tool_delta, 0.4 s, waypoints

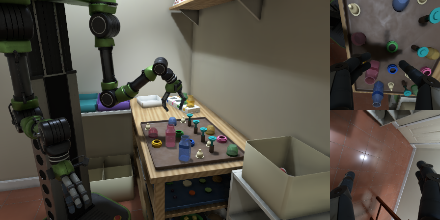R -268 494 553, 46 73 -50, 50 -68 -54, 126, tips 0 -75 146, 12 74 147, -12 74 147. L 47 377 1148, 0 100 1, 97 -1 23, 58, tips 0 38 145, 12 -37 147, -12 -37 147. Base. Camera 1350, 0 32 95, 100 0 0

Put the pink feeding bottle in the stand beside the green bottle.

R500500500i500500500m500500500 L401454513501499532501t500500500i500500500m500500500 B500500500
